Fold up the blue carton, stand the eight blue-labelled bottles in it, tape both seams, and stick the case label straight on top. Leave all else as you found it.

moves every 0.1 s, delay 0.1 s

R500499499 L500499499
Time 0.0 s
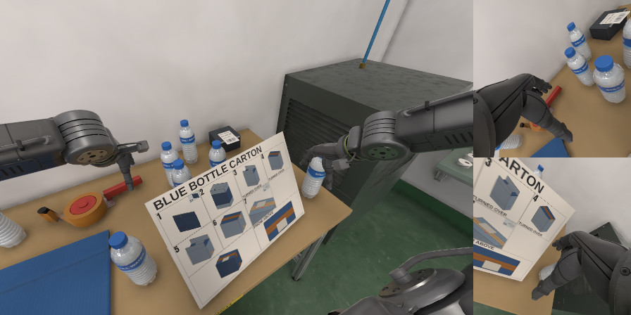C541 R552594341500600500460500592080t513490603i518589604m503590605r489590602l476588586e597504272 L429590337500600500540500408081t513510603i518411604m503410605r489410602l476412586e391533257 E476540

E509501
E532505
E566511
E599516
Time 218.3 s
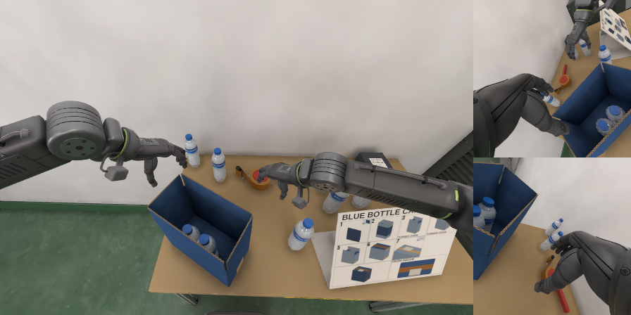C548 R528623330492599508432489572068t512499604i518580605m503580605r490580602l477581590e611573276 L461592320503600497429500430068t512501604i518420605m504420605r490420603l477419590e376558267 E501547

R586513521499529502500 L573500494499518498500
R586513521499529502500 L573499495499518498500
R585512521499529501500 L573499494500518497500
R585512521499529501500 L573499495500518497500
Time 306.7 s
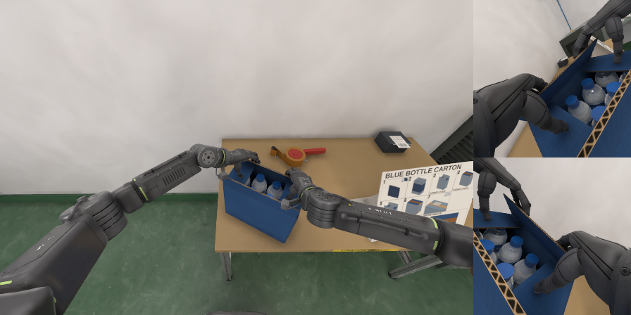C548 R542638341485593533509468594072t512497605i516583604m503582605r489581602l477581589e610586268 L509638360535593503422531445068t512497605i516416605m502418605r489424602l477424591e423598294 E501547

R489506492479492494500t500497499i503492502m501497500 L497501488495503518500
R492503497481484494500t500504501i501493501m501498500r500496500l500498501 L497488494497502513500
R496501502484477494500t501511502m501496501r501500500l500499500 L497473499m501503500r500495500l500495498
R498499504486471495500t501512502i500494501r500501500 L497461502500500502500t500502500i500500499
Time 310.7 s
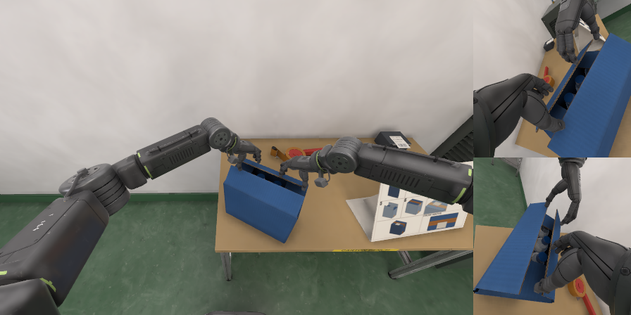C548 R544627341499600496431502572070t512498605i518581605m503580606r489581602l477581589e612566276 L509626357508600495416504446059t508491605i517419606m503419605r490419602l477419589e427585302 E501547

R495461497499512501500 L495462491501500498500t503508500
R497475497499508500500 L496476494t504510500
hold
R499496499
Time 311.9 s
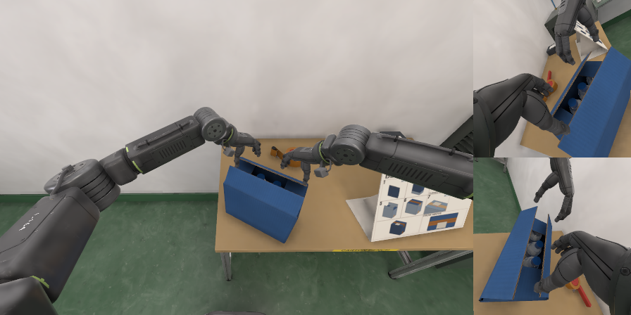C548 R543618340498600495438502579070t512498605i518581605m503581606r489581602l477581589e614562275 L507617355510599496416506446069t513501605i517419606m503419605r490419602l477419589e422582302 E501547

R498492497
R498497498500501500500
hold
hold
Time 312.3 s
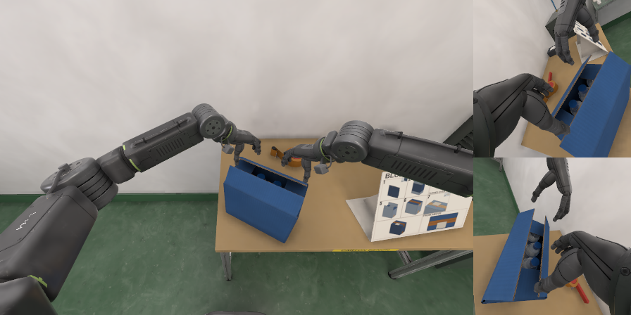C548 R543615340498600496441502580070t512498605i518581605m503581606r489581602l477581589e614561275 L507614355511599496416507446069t513501605i517419606m503419605r490419602l477419589e422581303 E501547

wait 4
R499499498
hold
hold
hold
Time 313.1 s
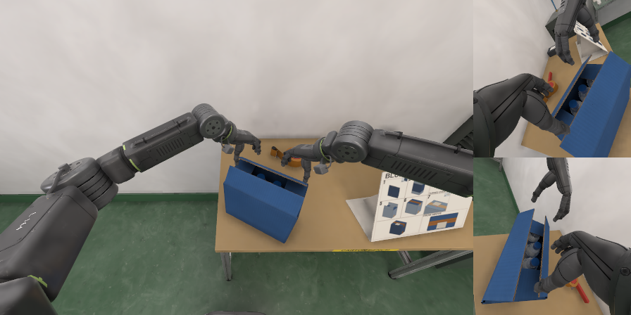C548 R543615340498600496441502581070t512498605i518581605m503581606r489581602l477581589e614561275 L507614355511599496416507446069t513501605i517419606m503419605r490419602l477419589e421581303 E501547

B500498502
B500493509
B501485519
B502476530
B503468539
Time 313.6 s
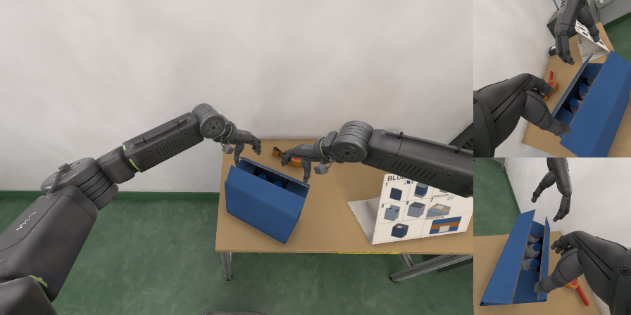C548 R543615340498600496441503581070t512498605i518581605m503581606r489581602l477581589e615561275 L508614355511599496416507446069t513501605i517419606m503419605r490419602l477419589e423581303 E501547

B503461548
B504455556
B505449564
B506444570
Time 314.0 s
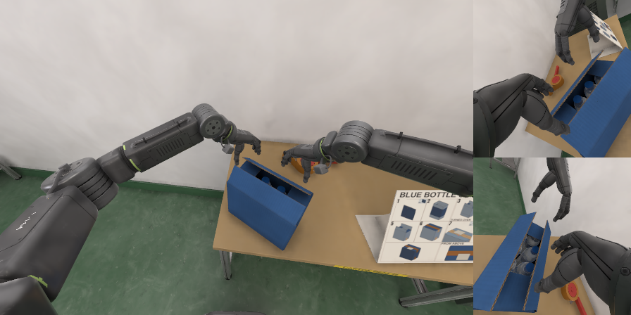C548 R543615340498600496441502581070t512498605i518581605m503581606r489581602l477581589e614561275 L507614355511599496416507446069t513501605i517419606m503419605r490419602l477419589e422581303 E501547

B507441574
B508438577
B508436580
B508435582
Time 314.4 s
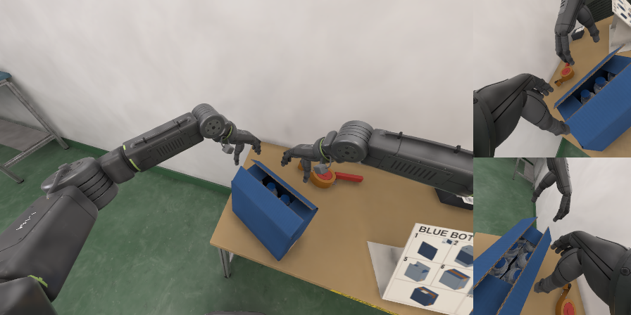C548 R543615340498600496441502581070t512498605i518581605m503581606r489581602l477581589e614561275 L507614355511599496416507446069t513501605i517419606m503419605r490419602l477419589e422581303 E501547

B508436581
B507437579
B507439575
B506443571
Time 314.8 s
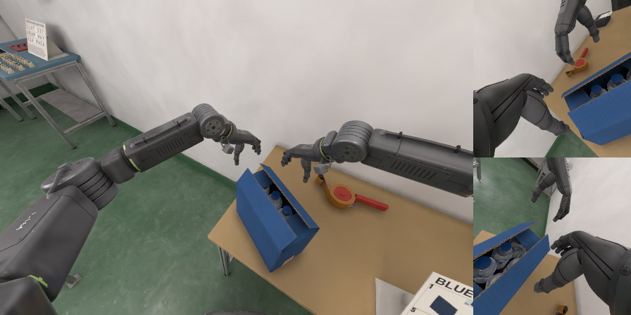C548 R543615340498600496441502581070t512498605i518581605m503581606r489581602l477581589e614561275 L507614355511599496416507446069t513501605i517419606m503419605r490419602l477419589e421581303 E501547

B506448565
B505454558
B504460551
B503466542
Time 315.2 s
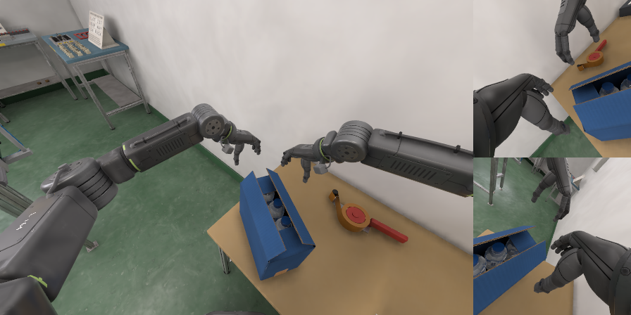C548 R542615340498600496441502581070t512498605i518581605m503581606r489581602l477581589e613561275 L507614355511599496416507446069t513501605i517419606m503419605r490419602l477419589e420581303 E501547

B502474533
B501482522
B500490512
hold
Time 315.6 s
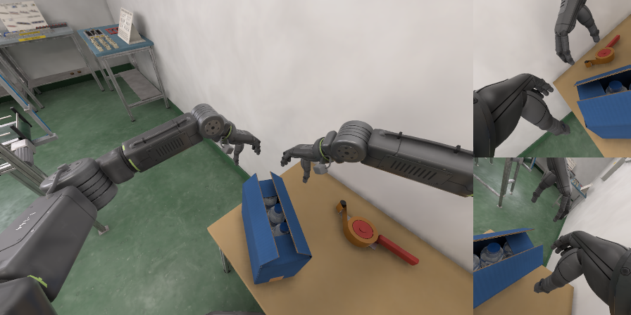C548 R542615340498600495441502580070t512498605i518581605m503581606r489581602l477581589e613561275 L507614355511599496416507446069t513501605i517419606m503419605r490419602l477419589e420581302 E501547

hold
hold
R500500499
hold
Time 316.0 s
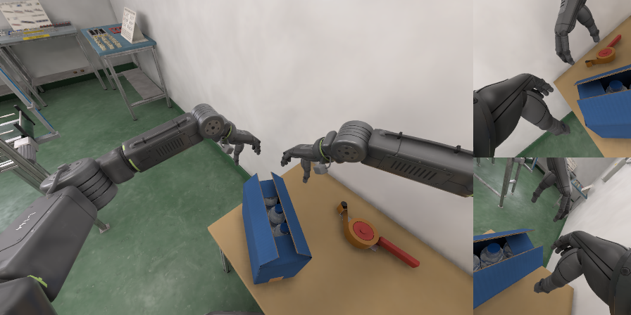C548 R543615340498600496441502580070t512498605i518581605m503581606r489581602l477581589e614561275 L507614355511599496416507446069t513501605i517419606m503419605r490419602l477419589e422581303 E501547

hold
hold
hold
hold
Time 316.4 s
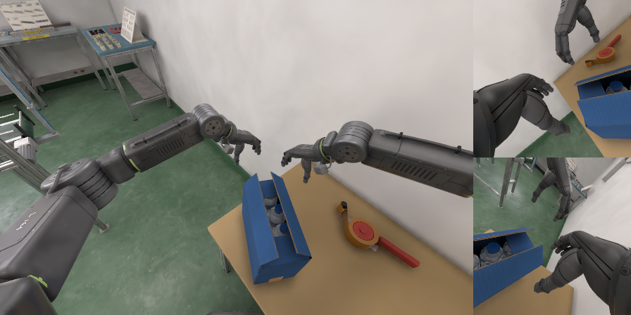C548 R543615340498600496441502581070t512498605i518581605m503581606r489581602l477581589e614561274 L507614355511599496416507446069t513501605i517419606m503419605r490419602l477419589e421581303 E501547

E493501
E471502
E438504
E404505
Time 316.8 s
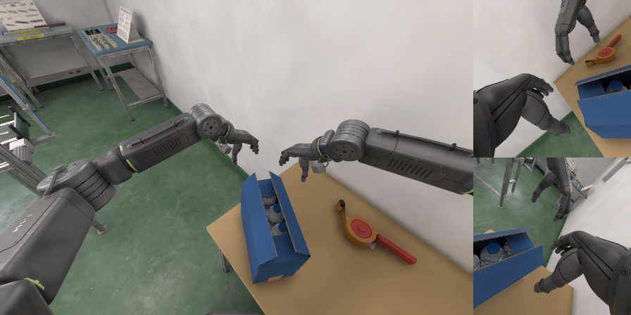C548 R539615341498600495438502579070t512498605i518581605m503581606r489581602l477581589e613561278 L503614355511599496418507444069t513501605i517419606m503419605r490419602l477419589e419581300 E499547

E377506
E363507
E362507
E376507
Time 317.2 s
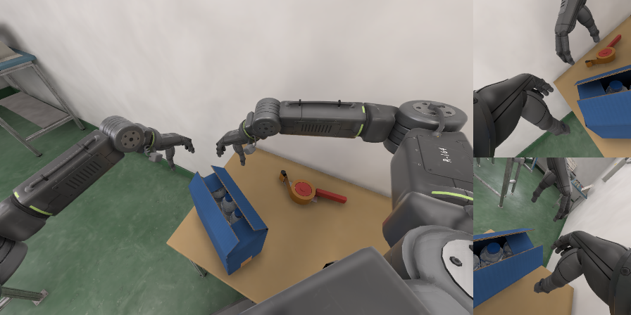C549 R485614348500600495410502543070t512498605i518581605m503581606r489581602l477581589e579561324 L447614344512599501451507413069t513501605i517419606m503419605r490419602l477419589e396581258 E473548

E403505
E440503
hold
hold
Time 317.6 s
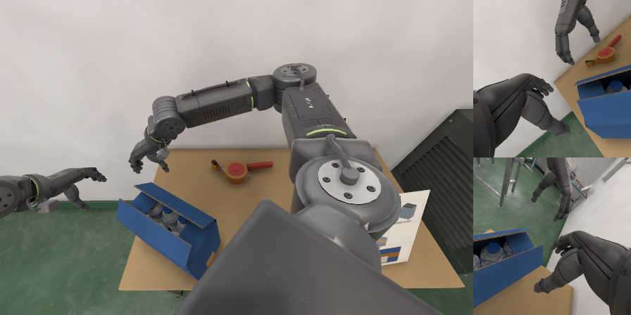C551 R434614331502600496400502499070t512498605i518581605m503581606r489581602l477581589e529560350 L402613310510599506494507400069t513501605i517419606m503419605r490419602l477419589e394580210 E447550

hold
hold
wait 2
R510507507500505500500i500497500m500498499r500498500l500498501
R521515516500510499500t500506499i500494500m500493499r500492500l500496502
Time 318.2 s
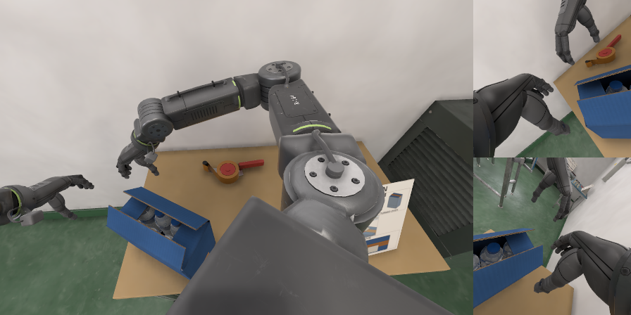C551 R430614328503600496400502495070t512498605i518581605m503581606r489581602l477581589e524560352 L399613307510599507498507400069t513501605i517419606m503419605r490419602l477419589e395580206 E445550

R534526527500517499500t500510500i500494500m500495500r500495500l500496502
R544532535500522499500t500505499i500494500m500495500r500495500l500496502
R550538540500525499500t500504500i500495500m500495500r500496500l500495501
R553540543500527498500t500508500i500494500m500497500
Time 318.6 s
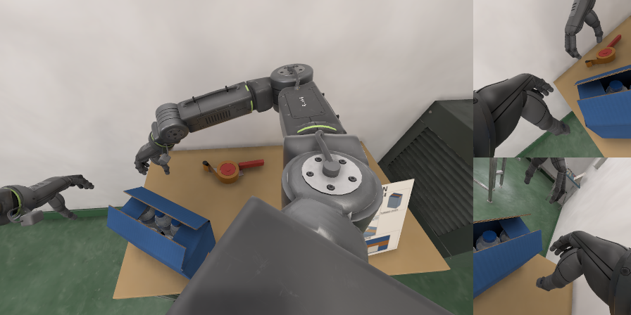C551 R439621336503600495401503511056t513506605i518574605m503575605r489575602l477577591e534562351 L399613307510599507498507400069t513501605i517419606m503419605r490419602l477419589e395580206 E445550

R554541543500528498500t500502500i500499500
R555541544501528498500m500499500
R555541544501528498500i500501500
R555541544501528498500
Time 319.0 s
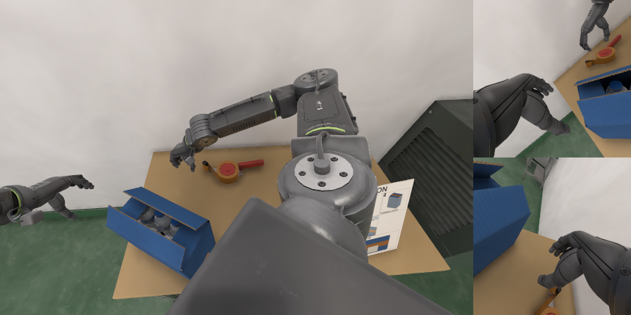C551 R456635350503600494409505541049t513509604i518570605m503571605r489571602l477573592e547563348 L398613307510599507498507400069t513501605i517419606m503419605r490419602l477419589e394580206 E445550

R555541544500528498500
R555541544500528498500
R555542545500528498500
R554541544501528498500
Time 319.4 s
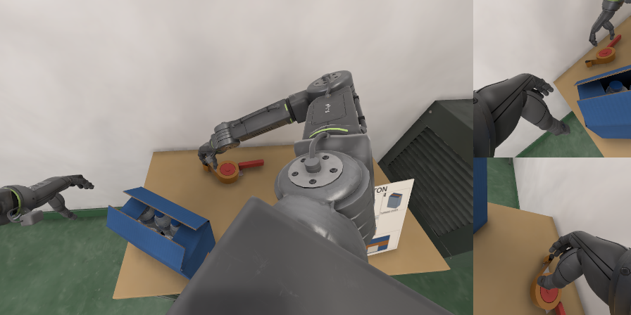C551 R474649365503600492427507568050t513508604i518571605m503571605r489571602l477573592e555564345 L398613307510599507498507400069t513501605i517419606m503419605r490419602l477419589e394580206 E445550

R554541544501528498500
R554541544501528498500e493510501
R553540543501527498500
R549537540501525498500
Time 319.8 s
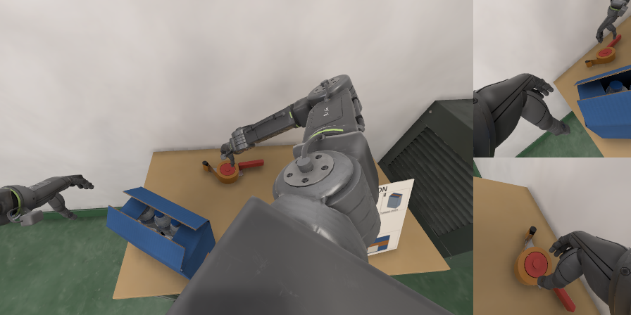C551 R492663380502600491452508587050t513508604i518571605m503571605r489571602l477573592e556566344 L398613307510599507498507400069t513501605i517419606m503419605r490419602l477419589e394580206 E445550

R542531534501521498500
R532524526501517498500
R520514516501511499500
hold
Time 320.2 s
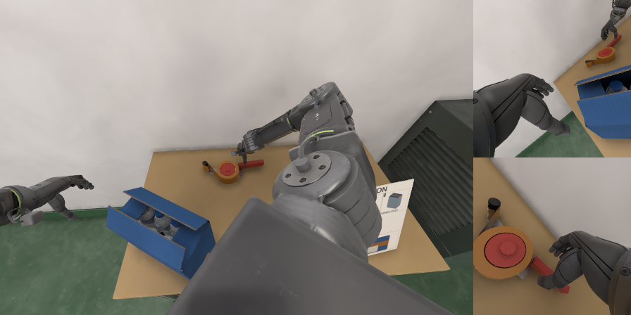C551 R507674392502600491476509597050t513508604i518571605m503571605r489571602l477573592e552571344 L398614307510599507498507400069t513501605i517419606m503419605r490419602l477419589e394580206 E445550

hold
hold
hold
hold
hold
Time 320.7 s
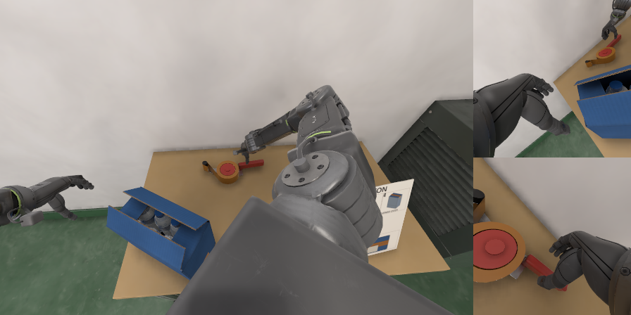C551 R510676395502600492481509598050t513508604i518571605m503571605r489571602l477573592e551572344 L398614307510599507498507400069t513501605i517419606m503419605r490419602l477419589e394580206 E445550

R499499499
hold
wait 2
R501511499
R502522499
